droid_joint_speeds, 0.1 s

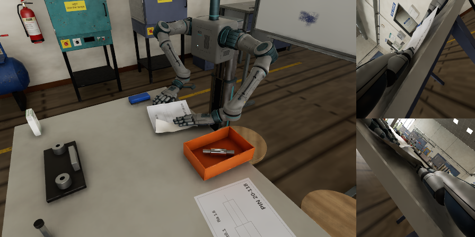R joints 100 -8 55 86 11 67 -85, 558 196 834, 39 10 -92, 87 29 40, 26, tips 55 104 75, 27 140 92, 4 150 97, -18 142 92, -39 120 81. L joints 110 73 34 73 21 -51 -100, 572 425 830, 34 -22 -92, -61 69 -39, 25, tips 51 -105 74, 26 -140 92, 4 -150 97, -18 -142 92, -40 -120 81. Torso joints 773. Camera 1102 1032 1492, -48 -65 -59, -80 60 -2

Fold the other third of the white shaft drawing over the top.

[-0.08, -0.17, 0.03, -0.28, 0.10, -0.07, -0.08, 0.72, 0.000, 0.000, 0.000, 0.000, 0.000, 0.000, 0.000, 0.000, 0.000, 0.000, 0.000, 0.000, 0.000, 0.000, 0.000, 0.00, 0.00, 0.00, 0.00, 0.00, 0.00, 0.00, 0.73, 0.000, 0.000, 0.000, 0.000, 0.000, 0.000, 0.000, 0.000, 0.000, 0.000, 0.000, 0.000, 0.000, 0.000, 0.000, 0.000]
